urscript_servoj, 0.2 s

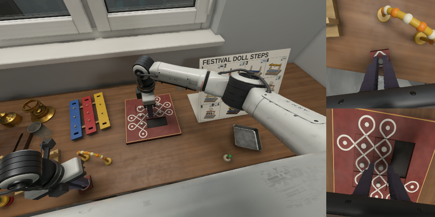R joints 66 8 -79 67 -114 87 -33, 512 -24 46, 0 0 -100, -100 1 0, 32. L joints 71 70 -111 136 -124 69 -88, 256 265 25, -1 0 -100, 31 -95 0, 11. Torso joints 364. Base. Head -11 54. Camera 141 -14 583, 57 -11 -81, -20 -98 0
servoj([1.1512, 0.1421, -1.3729, 1.1674, -1.9979, 1.5253, -0.5693]) # right
rq_move(191) # right
servoj([1.2316, 1.2209, -1.9341, 2.3734, -2.1684, 1.2124, -1.5378]) # left
rq_move(233) # left
set_torso([0.364])
set_base([0.000, 0.000, 0.0000])
set_head([-0.1982, 0.9499])

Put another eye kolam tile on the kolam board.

servoj([1.1756, 0.1801, -1.3261, 1.2574, -1.9860, 1.6028, -0.5395]) # right
servoj([1.2331, 1.2216, -1.9333, 2.3753, -2.1667, 1.2144, -1.5378]) # left
rq_move(239) # left
set_base([0.000, 0.000, -0.0002])
